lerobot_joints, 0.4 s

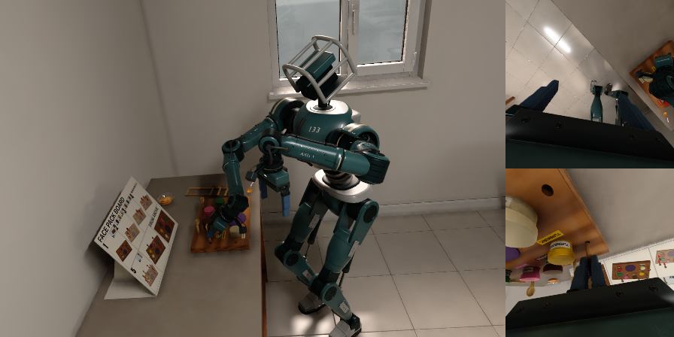R joints 77 -2 -98 64 -134 95 -64, 573 -36 74, 44 -47 -76, 72 69 0, 8. L joints 116 52 -93 88 106 -108 39, 469 299 351, 0 0 -100, 0 -100 0, 110. Torso joints 375. Base. Camera 990 1153 1017, -42 -78 -47, -85 51 -9
{"right_j1.pos": 77.4, "right_j2.pos": -1.6, "right_j3.pos": -98.2, "right_j4.pos": 64.2, "right_j5.pos": -134.2, "right_j6.pos": 95.4, "right_j7.pos": -63.7, "right_grip.pos": 7, "left_j1.pos": 116.3, "left_j2.pos": 52.0, "left_j3.pos": -93.0, "left_j4.pos": 88.4, "left_j5.pos": 106.1, "left_j6.pos": -108.0, "left_j7.pos": 38.6, "left_grip.pos": 100, "t1.pos": 375.2, "forward.pos": 0.0, "left.pos": 0.0, "turn_left.pos": 0.0}

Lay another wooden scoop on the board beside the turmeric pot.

{"right_j1.pos": 77.1, "right_j2.pos": -1.5, "right_j3.pos": -98.3, "right_j4.pos": 63.6, "right_j5.pos": -134.3, "right_j6.pos": 94.5, "right_j7.pos": -63.9, "right_grip.pos": 0, "left_j1.pos": 116.3, "left_j2.pos": 52.0, "left_j3.pos": -93.0, "left_j4.pos": 88.4, "left_j5.pos": 106.1, "left_j6.pos": -108.0, "left_j7.pos": 38.5, "left_grip.pos": 100, "t1.pos": 375.2, "forward.pos": 0.1, "left.pos": 0.1, "turn_left.pos": 0.0}
